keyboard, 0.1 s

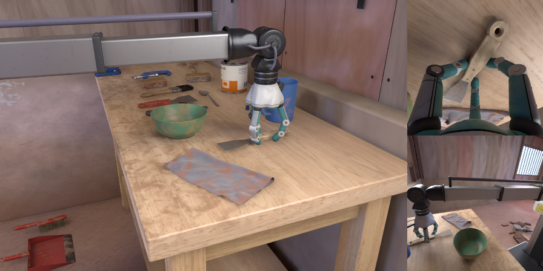R 150 363 835, 0 100 1, 41 0 -91, 40, tips 0 -25 147, 27 15 146, -24 14 146. Camera 378, -1 39 92, 100 3 0

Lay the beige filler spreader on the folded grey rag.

> x40 thumb 0 7 -5 index -9 -5 -7 middle 8 -5 -7
